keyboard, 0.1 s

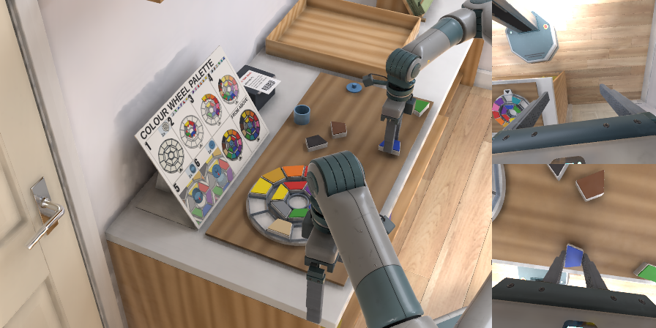R 369 1259 1423, 0 100 0, 45 0 89, 40. L 115 968 725, 0 100 0, -38 0 -93, 128. Base. Camera 1302, -2 68 73, 100 3 0

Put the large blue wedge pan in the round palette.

R> a7 r8 s10 q3 x9
